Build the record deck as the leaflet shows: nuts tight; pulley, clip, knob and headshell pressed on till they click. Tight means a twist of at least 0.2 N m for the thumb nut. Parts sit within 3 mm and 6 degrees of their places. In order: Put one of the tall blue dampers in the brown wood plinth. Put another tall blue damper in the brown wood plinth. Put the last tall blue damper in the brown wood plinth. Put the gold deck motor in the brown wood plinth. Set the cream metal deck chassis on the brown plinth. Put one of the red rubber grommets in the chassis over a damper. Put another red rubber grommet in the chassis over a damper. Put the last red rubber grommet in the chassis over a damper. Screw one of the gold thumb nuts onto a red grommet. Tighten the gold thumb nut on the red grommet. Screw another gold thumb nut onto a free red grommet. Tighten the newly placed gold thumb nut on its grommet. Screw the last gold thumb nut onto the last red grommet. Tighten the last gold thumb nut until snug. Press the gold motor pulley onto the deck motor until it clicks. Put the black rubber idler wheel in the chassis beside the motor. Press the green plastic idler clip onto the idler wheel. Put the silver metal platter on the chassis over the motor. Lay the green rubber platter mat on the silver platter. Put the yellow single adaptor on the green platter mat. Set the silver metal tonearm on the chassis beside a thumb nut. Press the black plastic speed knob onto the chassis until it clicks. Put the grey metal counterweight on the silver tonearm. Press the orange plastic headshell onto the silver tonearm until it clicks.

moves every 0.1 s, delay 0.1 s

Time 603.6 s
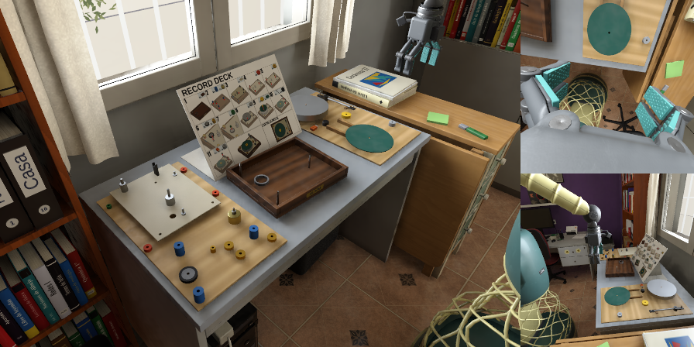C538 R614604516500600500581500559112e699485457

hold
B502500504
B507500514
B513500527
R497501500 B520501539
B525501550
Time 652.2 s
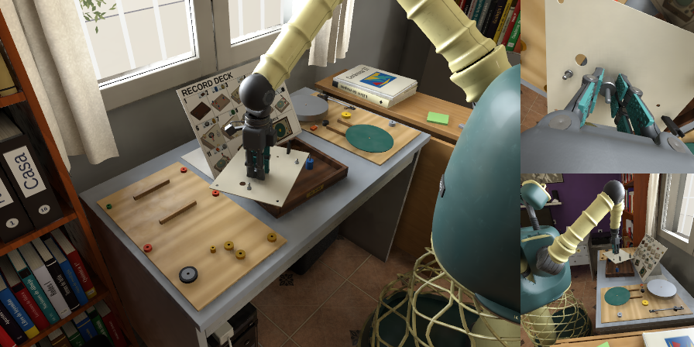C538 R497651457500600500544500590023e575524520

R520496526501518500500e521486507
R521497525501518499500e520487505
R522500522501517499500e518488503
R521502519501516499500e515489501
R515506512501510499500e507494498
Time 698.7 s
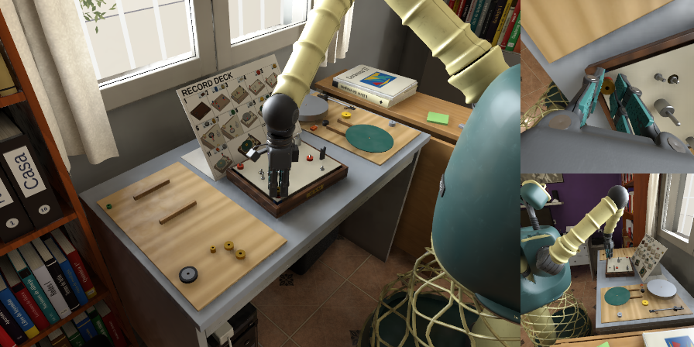C538 R509660444500600500503500600021e569532521

R501499500500552500500e505474469
R501499500500552500500e505475466
R501499500500552500500e505476464
R501499500501552500500e505476462
R501499500501553500500
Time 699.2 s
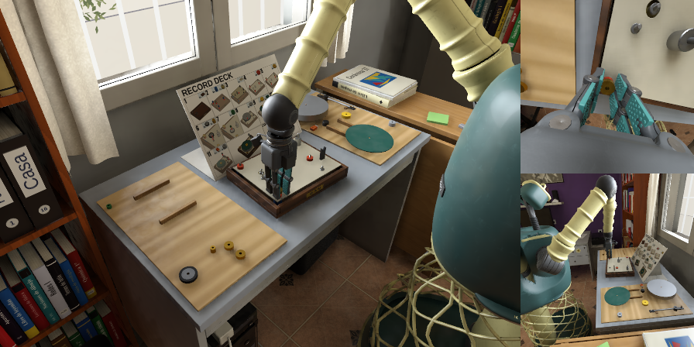C538 R509660444500600500591500542021e572516500

R501499500500553500500e506479457
R501499500501551499515
R501499500501534499511
hold
R500499500500502501500
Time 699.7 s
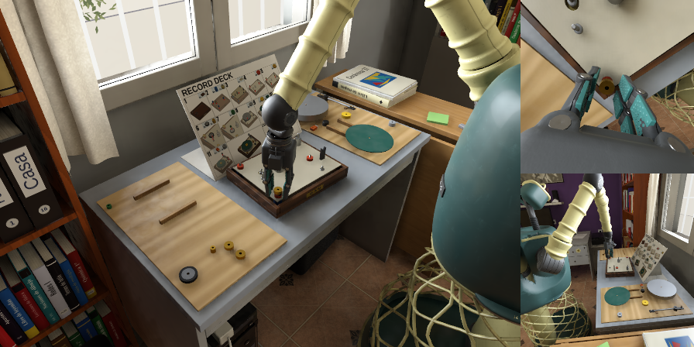C538 R509659444500600500596500472032e574508483

R500500500500498500500
R501500499500482500500e498507518
R500500499500462500500
R499500501500451500500e495518541
R499500500500449500500
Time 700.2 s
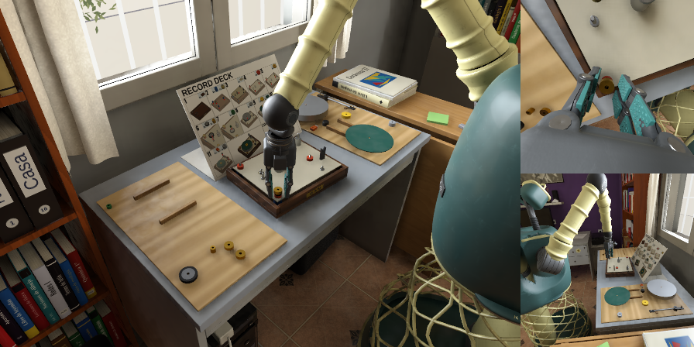C538 R509659444500600500599500510032e573511489

R500500500500449500500e495522541
R500500500500449500500
R500501500500450500500e494525536
R500501499500450500500
R500500499500450500500e496525530
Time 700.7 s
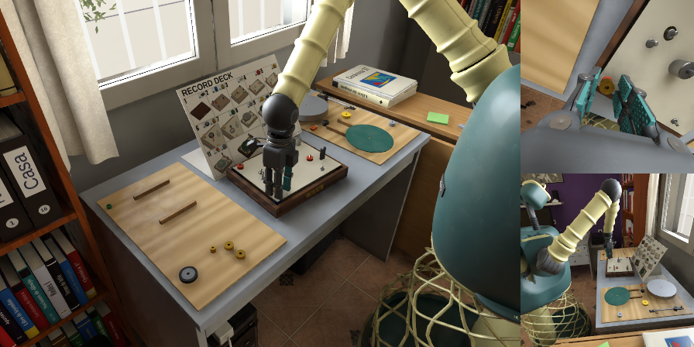C538 R509659444500600500547500589032e570523511

R501500500500449500500
R500500500500449500500e496524525
R500500499500450500500e496525523
R500500500500450500500
R500500500500449500500e497522518
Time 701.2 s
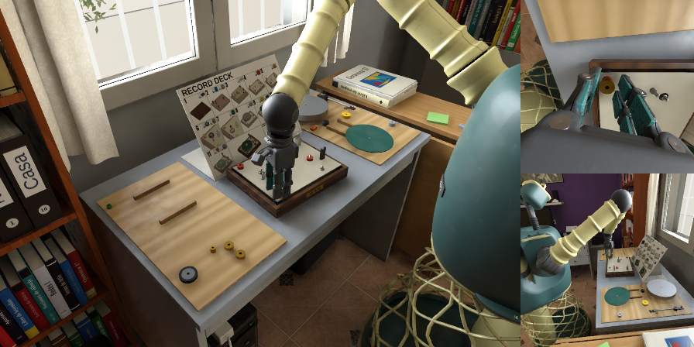C538 R509659444500600500444500583032e568539528

R500500499500449500500e496522517
R500501500500449500500e497522515
R500500500500449500500e498520514
R500500499500450500500e497519512
R500500499500450500500e497518511
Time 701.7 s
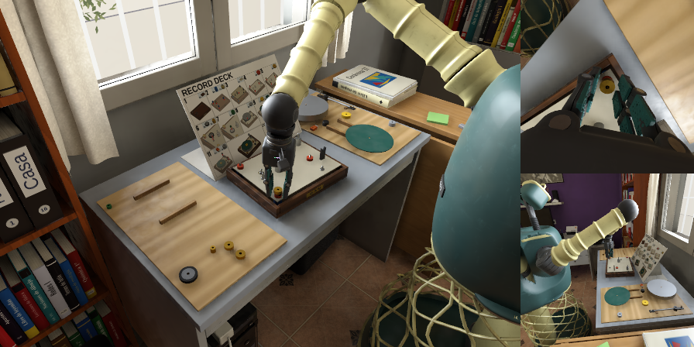C538 R509659444500600500400500509032e567548535

R500500500500449500500
R500500500500449500500e498516509
R501501499500449500500e498518509
R500500500500449500500e498518508
R500500500500451500500
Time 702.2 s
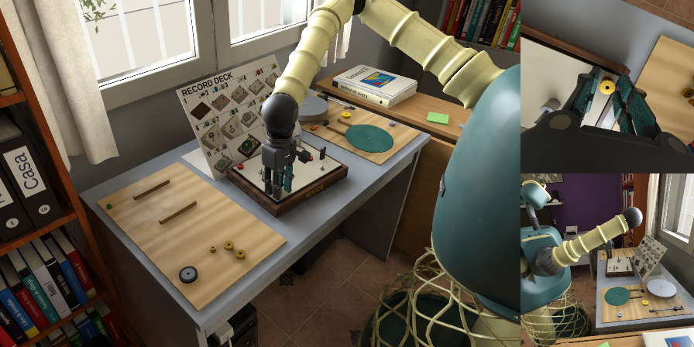C538 R509659444500600500445500416032e565560541

R500500500500467500500
R500500500500487500500
hold
R500500500500501500468
hold
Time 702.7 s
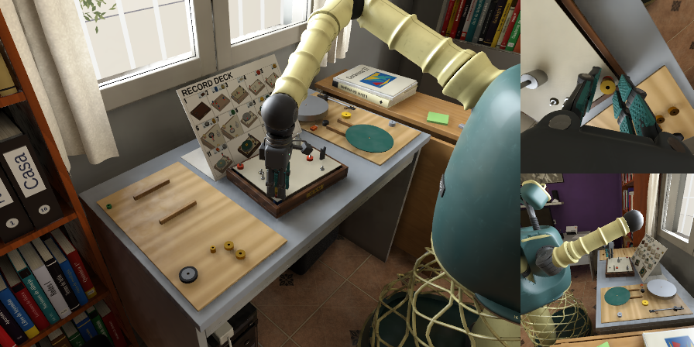C538 R509659444500600500472500404032e565561542

hold
hold
hold
hold
R500500500500521500500e501497500
R500499500500543500500
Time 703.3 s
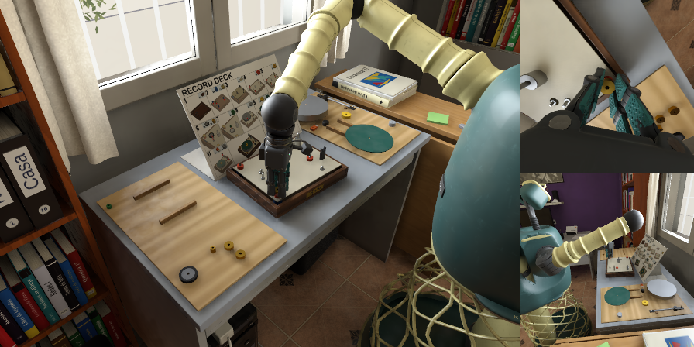C538 R509659444500600500467500405020e565561542

R500499500500551500500e502485493
R500499499501551500500e501486492
R500499499501551500500
R500499499500551500500e502482490
R500499500500551500500e502483490
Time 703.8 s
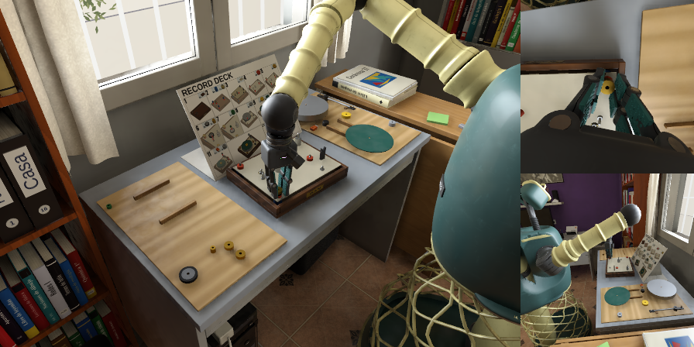C538 R509660444500600500404500473020e566554538

R500499500500551500500e502482488
R500499500501551500500e502481487
R500499500501551500500
R500499500500551500500e502479484
R500500500500551500500
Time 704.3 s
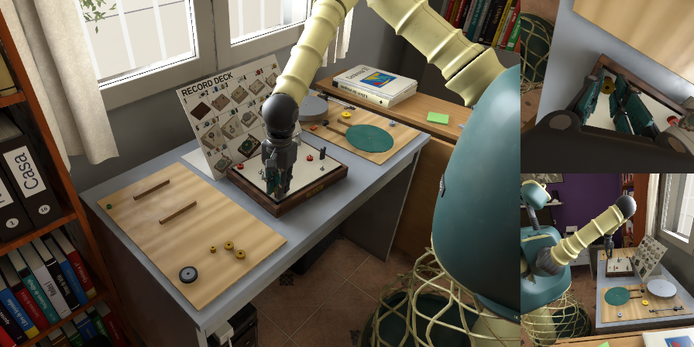C538 R509660444500600500424500565020e567544532

R500500500500551500500e503478481
R500499500501550500500e503479481
R500499500501550500500
R500499500500551500500e503476474
R500499500500551500500
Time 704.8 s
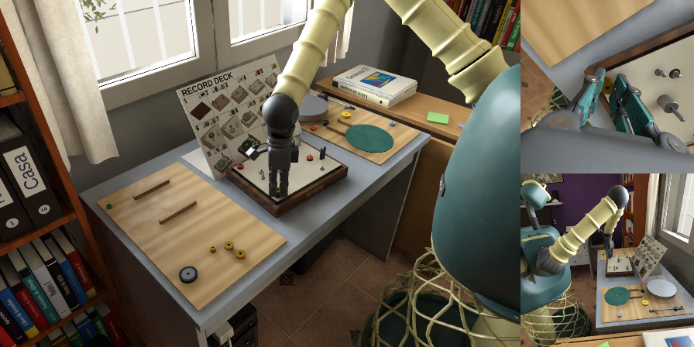C538 R509660444500600500522500598019e569529519

R500499500500551499500e504476470
R500499500500551499500e504477468
R500499500501551500500e505477465
R500499500501551500500
R501499500501551500500e505477460
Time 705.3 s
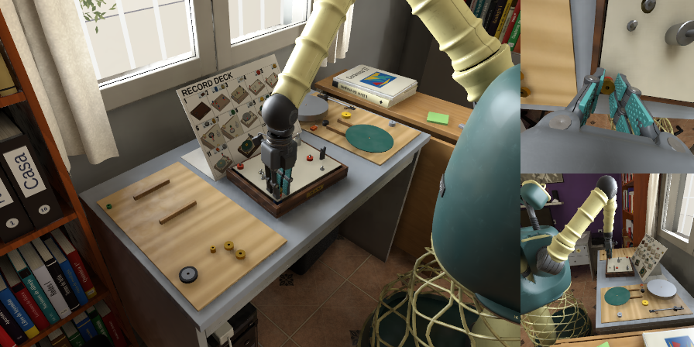C538 R509660444500600499589500545019e571519505

R501499500501550500500
R501499500501547500515e505482459
R500499500501529500512
R500499500501509500500
hold
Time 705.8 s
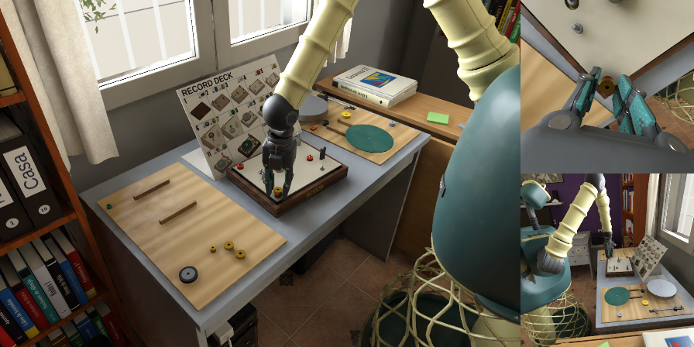C538 R509659444500600500596500472032e574509486

R500500500500496500500
R500499499500478500500
R500500500500459500500e496514533
R500501501500451500500e495520541
R500500500500449500500
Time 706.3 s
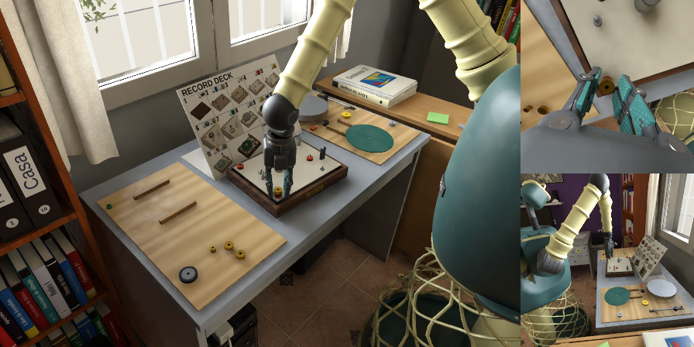C538 R509659444500600500599500514032e573512493

R500499499500449500500e495523539
R500499499500449500500
R499500500500449500500e495525534
R499500499500450500500e495526532
R500500499500450500500
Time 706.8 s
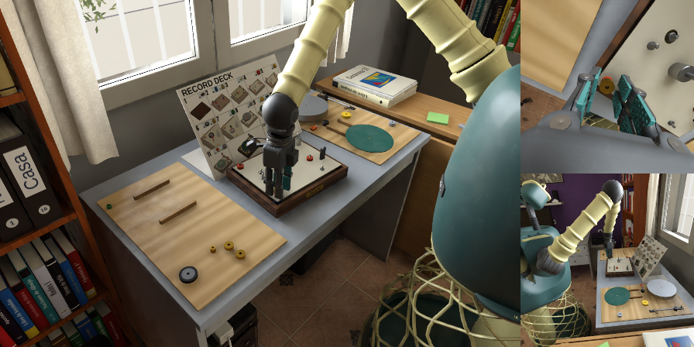C538 R509659444500600500534500594032e570528517

R501501500500449500500e496524525
R500501500500449500500e495526525
R499501500500450500500e496524522
R500500499500450500500e497522518
R501500499500449500500e497522517
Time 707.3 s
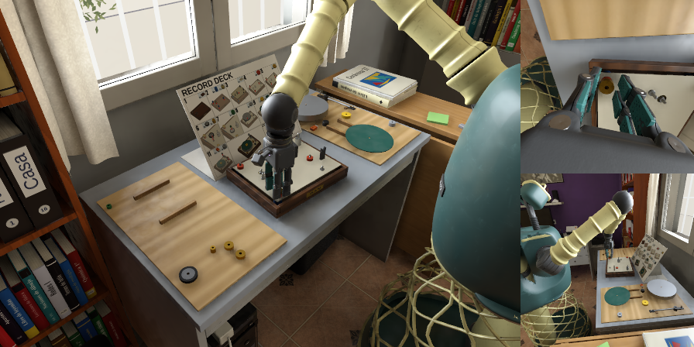C538 R509659444500600500449500586032e568538527

R500500500500449500500
R499500500500449500500e497520514
R500500499500449500500
R501501500500450500500e498519512
R501500500500450500500e498519511
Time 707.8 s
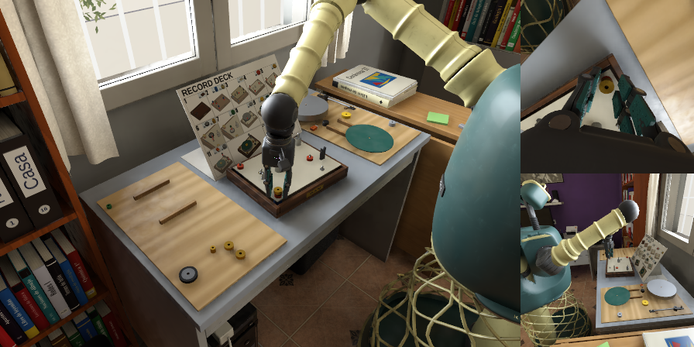C538 R509659444500600500400500505032e567549536

R500500500500449500500e498518510
R500500500500449500500
R500500500500449500500e498516508
R500500499500449500500
R500501500500453500500e499515507
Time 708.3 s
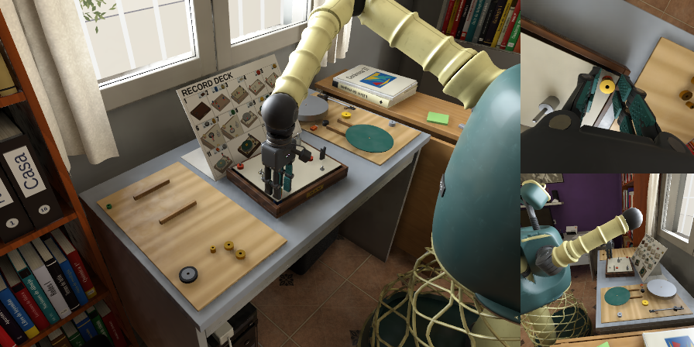C538 R509659444500600500440500420032e566559541

R500500500500471500500
R500500500
hold
R500500499500500500468
hold
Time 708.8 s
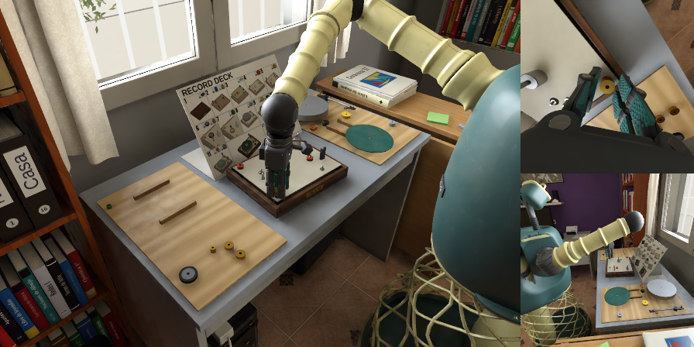C538 R509659444500600500472500404032e565563543

hold
hold
hold
hold
R500500500500522500500e501494498
R500500500500544500500e501489495
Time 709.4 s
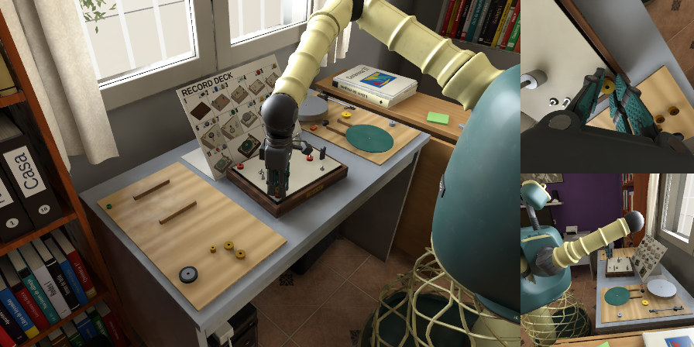C538 R509659444500600500472500404019e565563543

R500500500500550500500
R500499500500551500500e502484492
R500499500500551500500e502485492
R500499500501551500500e501484491
R500499500501551500500
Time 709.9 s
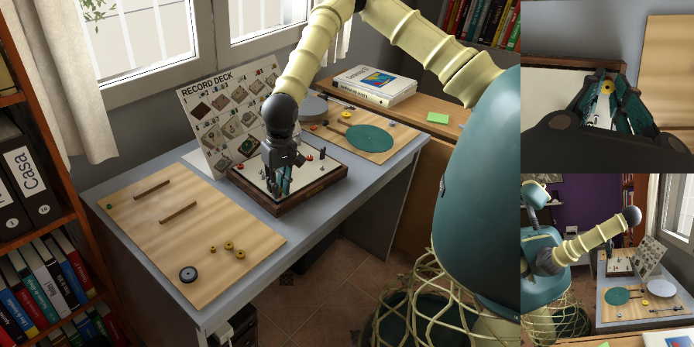C538 R509659444500600500404500473019e566553538

R500499500500551500500e502481488
R500500500500550500500e502482488
R500500500500550500500e502481486
R500499500501551500500e502480485
R500499500501551500500
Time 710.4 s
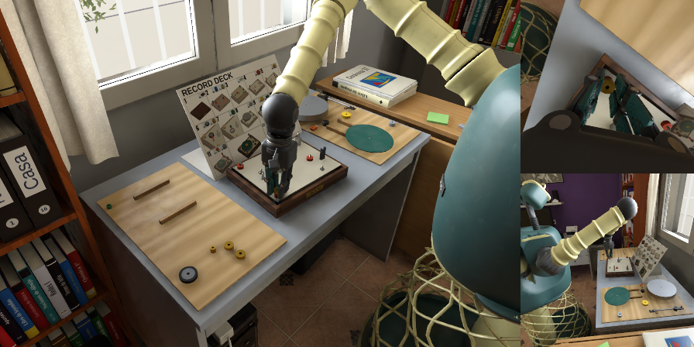C538 R509659444500600500424500565019e567543531

R500499500500551500500e503478481
R500499500500551500500e503479481
R500499500500551500500
R500500500500551500500e503476476
R500499499501551500500e503478475
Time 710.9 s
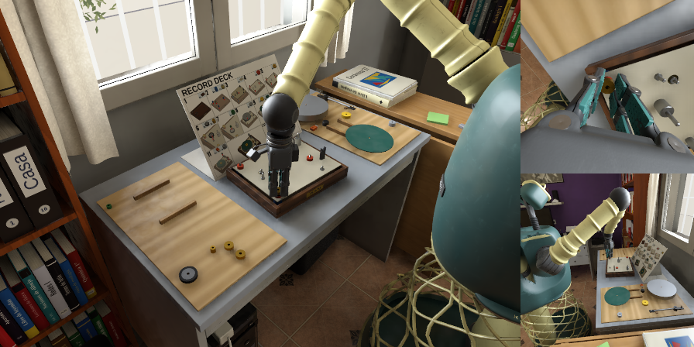C538 R509660444500600499512501599019e569530520

R500499500501551500500
R500499500500550500500
R500499500500550500500e504476466
R500499500501551499500e504478465
R500499500501551499500
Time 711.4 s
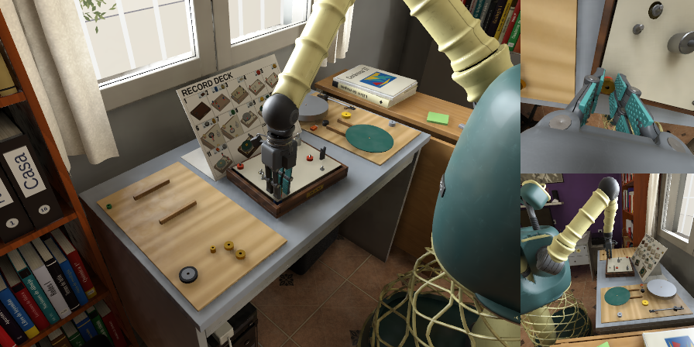C538 R509660444500600499584501554019e571520506

R500499500501551500500e505479459
R500499500501547500515
R500499500501529500512
hold
hold
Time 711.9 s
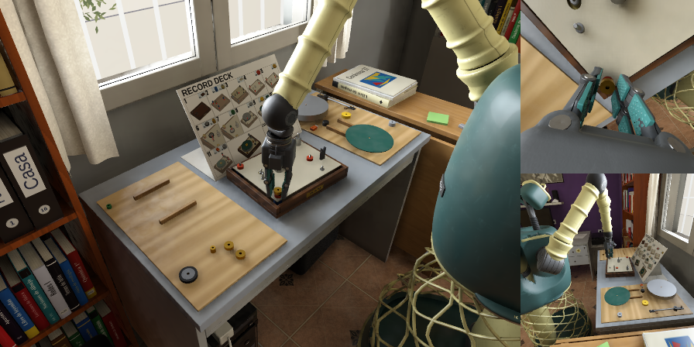C538 R509659444500600500596500472032e573510487

R500500500500496500500
R500500499500478500500e497508520
R500500499500459500500
R500500501500451500500e495520540
R500500501500449500500
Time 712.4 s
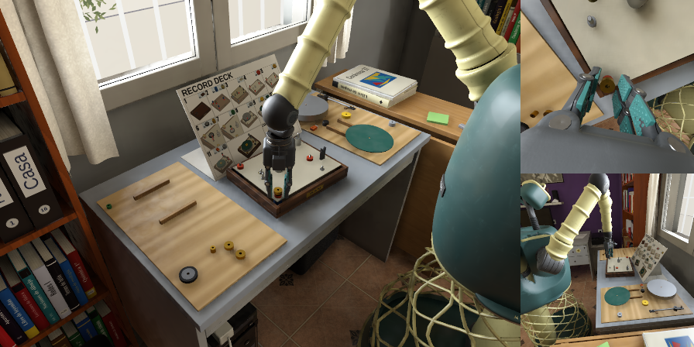C538 R509659444500600500599500514032e572515499

R500500500500449500500e495524538
R500500499500449500500
R500500500500450500500e496525533
R501500500500450500500
R500500500500449500500e496525528
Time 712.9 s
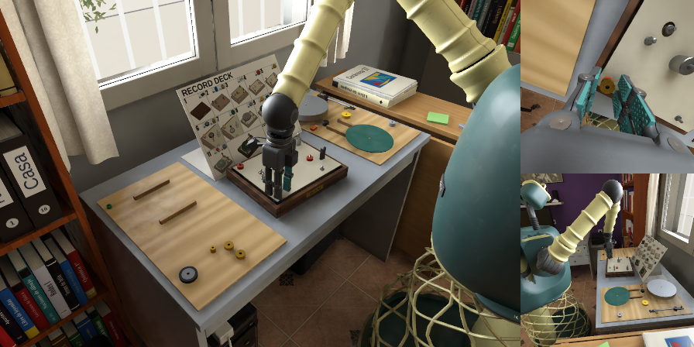C538 R509659444500600500543500590032e570529518

R500500500500449500500
R500501500500450500500e496524522
R500501499500450500500e496525521
R500500499500449500500
R500500500500449500500e497521516
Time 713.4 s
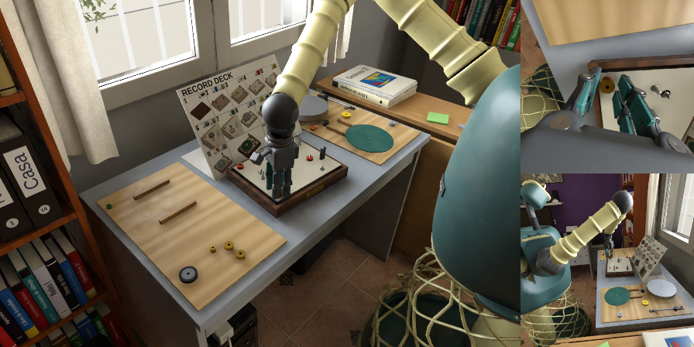C538 R509659444500600500458500591032e568539529

R500500500500449500500e497522516
R500500500500449500500e498520514
R500500500500450500500e498519512
R500500500500450500500
R500501500500449500500e497517509
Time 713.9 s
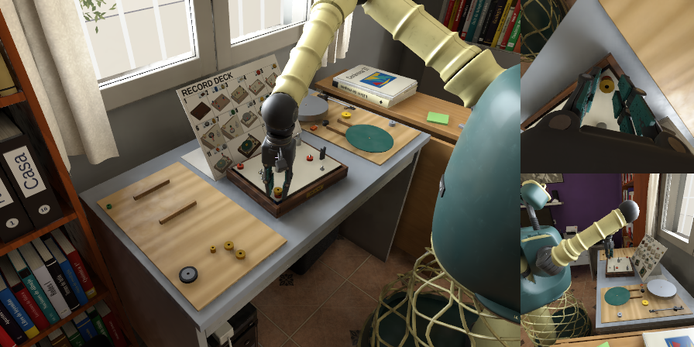C538 R509659444500600500401500515032e567551537

R500500499500449500500e498518510
R501500499500449500500e498517509
R500500500500449500500
R500500500500449500500e499515508
R500500500500453500500
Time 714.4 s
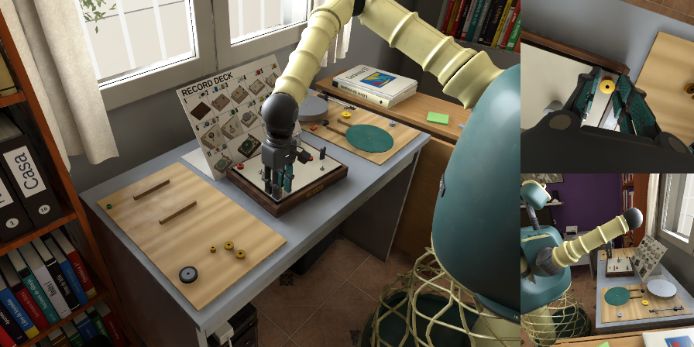C538 R509659444500600500433500426032e565559541

R500500500500471500500
hold
hold
R501500500500500500468
hold
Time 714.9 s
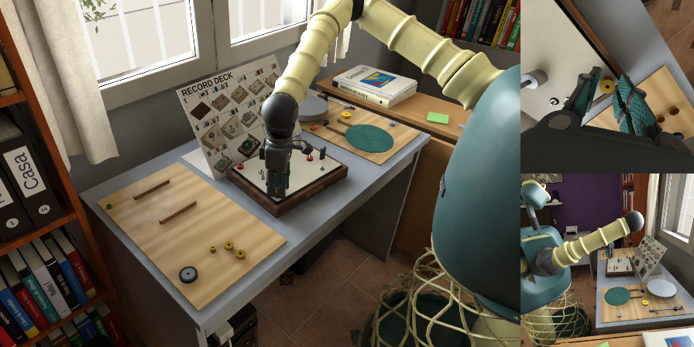C538 R509659444500600500472500404032e565563543

hold
R500500500
hold
hold
R500500500500522500500e500497499
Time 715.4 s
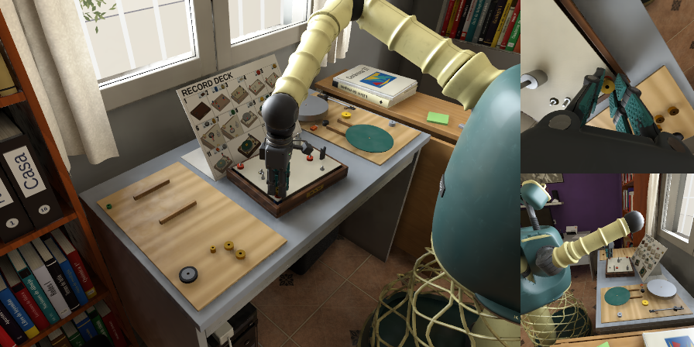C538 R509659444500600500472500404020e565562543

R500500500500544500500e501491496
R500500500500551500500e502487494
R500500500500551500500
R500500500500551500500e502484492
R500500500500551500500e501486492
